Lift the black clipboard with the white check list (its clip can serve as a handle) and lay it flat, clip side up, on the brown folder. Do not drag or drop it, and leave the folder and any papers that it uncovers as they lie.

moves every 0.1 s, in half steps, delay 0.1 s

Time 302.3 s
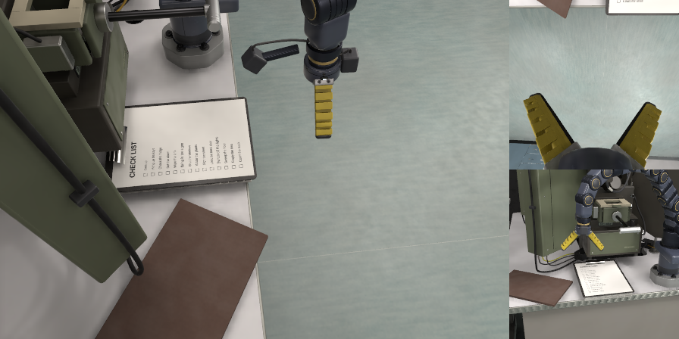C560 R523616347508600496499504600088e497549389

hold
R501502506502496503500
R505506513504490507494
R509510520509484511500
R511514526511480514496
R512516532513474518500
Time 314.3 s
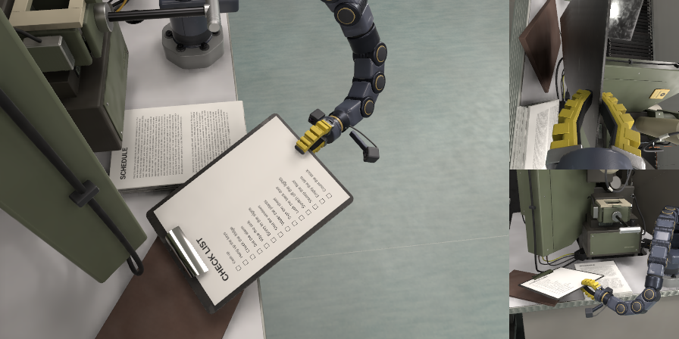C560 R522653349431489429508401508004e543620408

R494510446501464502500
R486508445500464500500
R457510446500470500500
R429508451498478501500
R418508463498490501500
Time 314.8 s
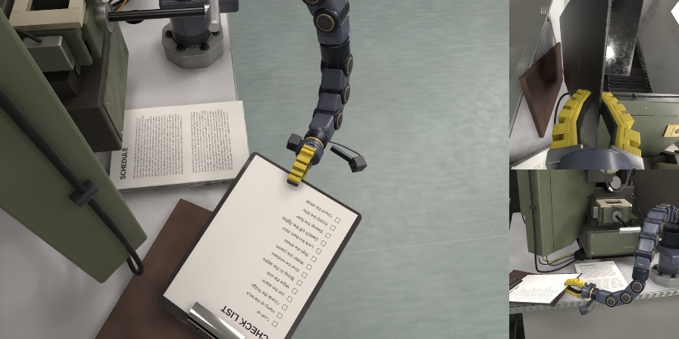C560 R515656334457491410504400508004e533617399

R426504476
R441502483
R459500489
R481498495496500500500
R495498499
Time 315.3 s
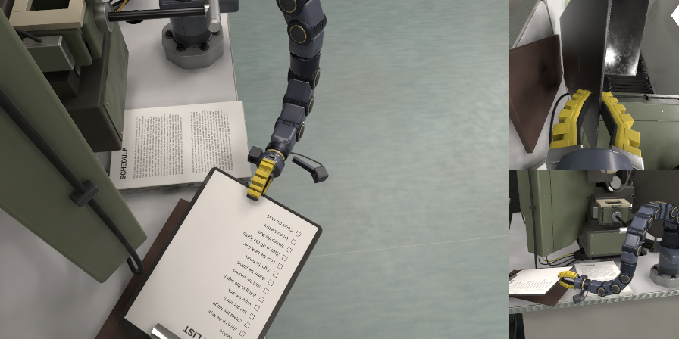C560 R499657328460491409504400508004e521617391

hold
hold
R500514500502500499500
R498530501505500497500
R500538504511500496500
R502540508519500493500
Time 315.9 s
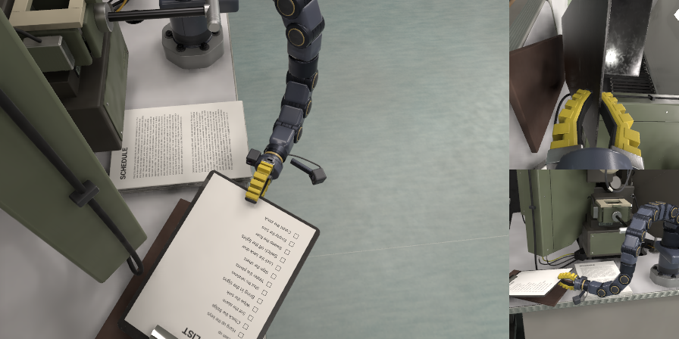C560 R498660328460493409503400507004e521619390

R504546511526500489500
R504550514533500485514
R504548511538500485500
R504538507536500486513
R502530503531500486500
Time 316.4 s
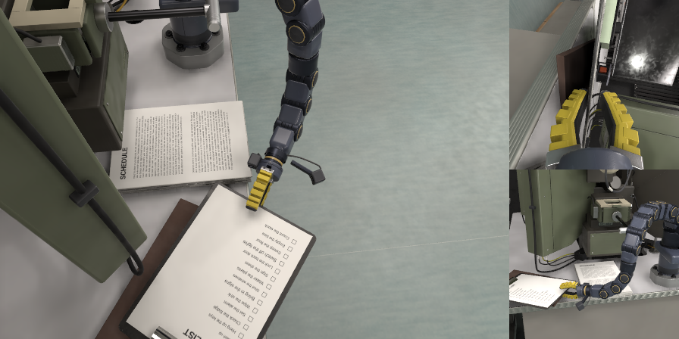C560 R499673331461521410491402481023e521616390

R498522501530500487496
R498518501528500488500
R500516500524500490500
R499510498519500493500
R499506498515500494500
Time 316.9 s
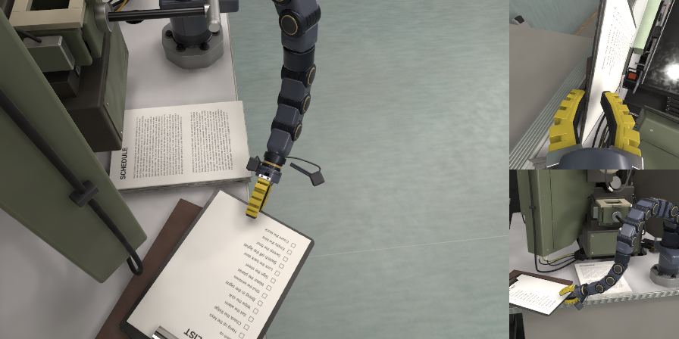C560 R500679331465548420480412456020e517609387

hold
hold
R504500511500500500504
R510500522
R512496528501500502496
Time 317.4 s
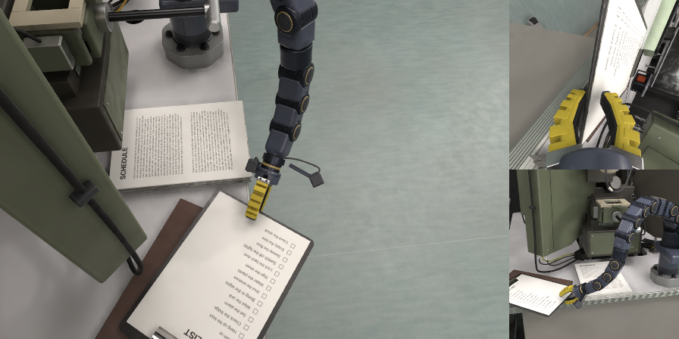C560 R500680332466554423478416450024e516607386

R512490528
R515472529
R519454528500500500510e515452526
R527430521502500499500e511430526
R528416516502500499540e506418529
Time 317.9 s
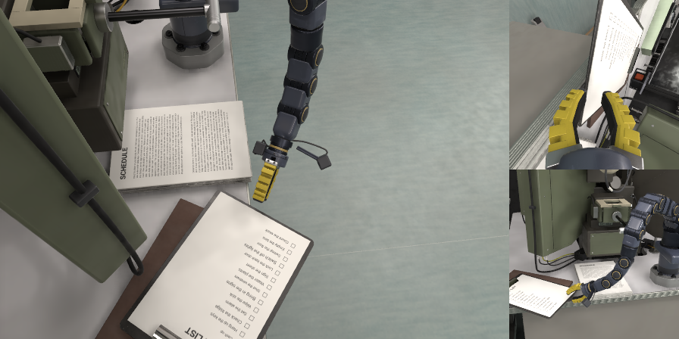C560 R504674340466554423478416450028e521601393

R528414512502500499536
R527426510503500498537
R522442506503502498500
R515462505
R508480502502500499500
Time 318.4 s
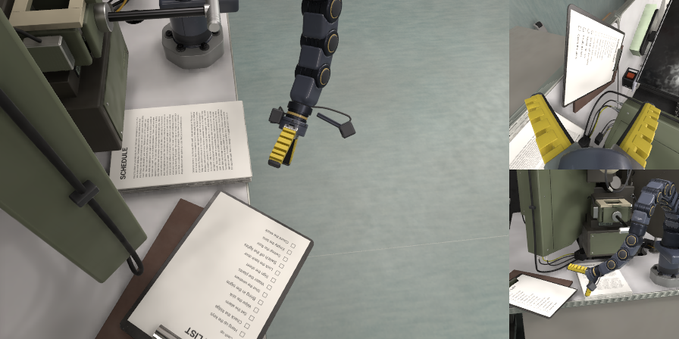C560 R511654343467557425477418448088e520581399

hold
hold
hold
hold
hold
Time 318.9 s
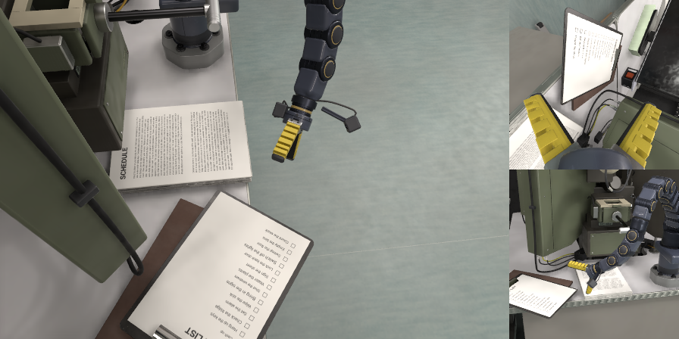C560 R512651343467558425477418447088e520578400

hold
hold
hold
hold
hold
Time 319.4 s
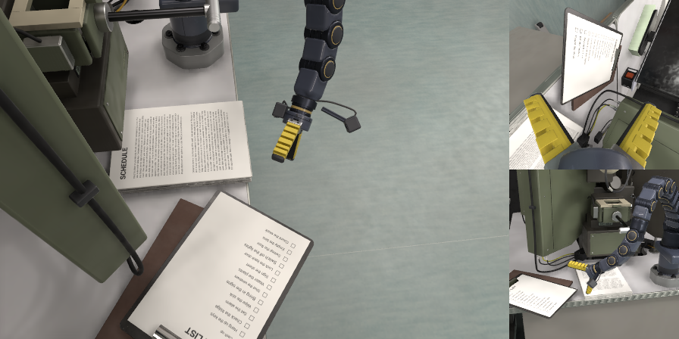C560 R512651343467558425477418447088e520578399

done
